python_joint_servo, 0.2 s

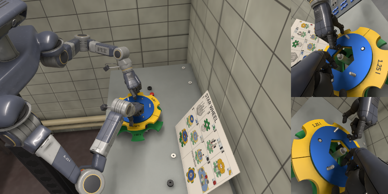R joints 25 51 -77 98 55 -68 -13, 428 52 143, 7 -1 -100, 27 96 1, 34, tips 15 13 109, 16 80 110, 6 43 71, -10 41 62, -22 40 57. L joints 74 72 -94 106 94 -60 -45, 422 203 167, 6 1 -100, -33 94 -1, 35, tips 14 -13 109, 15 -80 110, 6 -44 70, -10 -41 61, -21 -40 57. Torso joints 692. Base. Camera 519 -661 974, -2 72 -69, 100 -4 -7
right.servo_j([0.431, 0.886, -1.342, 1.716, 0.964, -1.178, -0.221])
right.gripper.move(0.034)
right.move_thumb(0.015, 0.013, 0.109)
right.move_index(0.016, 0.080, 0.110)
right.move_middle(0.006, 0.043, 0.071)
right.move_ring(-0.010, 0.041, 0.062)
right.move_little(-0.022, 0.040, 0.057)
left.servo_j([1.290, 1.254, -1.635, 1.854, 1.643, -1.055, -0.780])
left.gripper.move(0.035)
left.move_thumb(0.014, -0.013, 0.109)
left.move_index(0.015, -0.080, 0.110)
left.move_middle(0.006, -0.044, 0.070)
left.move_ring(-0.010, -0.041, 0.061)
left.move_little(-0.021, -0.040, 0.057)
torso.move(0.692)
base.move(0.000, 0.000, 0.000)

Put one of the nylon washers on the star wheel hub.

right.servo_j([0.429, 0.886, -1.341, 1.713, 0.963, -1.178, -0.221])
right.gripper.move(0.033)
right.move_thumb(0.015, 0.014, 0.109)
right.move_middle(0.006, 0.044, 0.074)
right.move_ring(-0.010, 0.040, 0.065)
right.move_little(-0.022, 0.040, 0.058)
left.servo_j([1.357, 1.302, -1.555, 1.917, 1.737, -1.097, -0.743])
left.gripper.move(0.034)
left.move_thumb(0.015, -0.013, 0.109)
left.move_middle(0.006, -0.044, 0.073)
left.move_ring(-0.010, -0.040, 0.062)
left.move_little(-0.021, -0.040, 0.058)
